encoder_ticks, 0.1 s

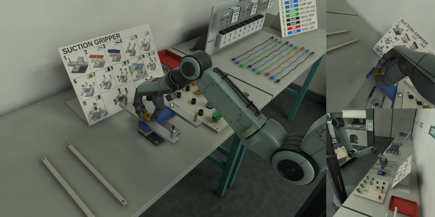R joints 62 12 105 7 -78 -7, 385 -486 108, 5 -2 -100, 59 -81 4, 21, tips 19 36 148, 31 75 150, 8 76 150, -13 50 71. Torso joints 749. Base. Camera 611 142 669, -32 -71 -62, -93 36 6
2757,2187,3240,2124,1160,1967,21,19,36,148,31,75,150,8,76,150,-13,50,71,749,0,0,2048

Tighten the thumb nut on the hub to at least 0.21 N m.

2699,2178,3253,1963,1157,2183,6,20,47,145,30,71,148,8,71,148,-13,51,68,749,0,0,2048
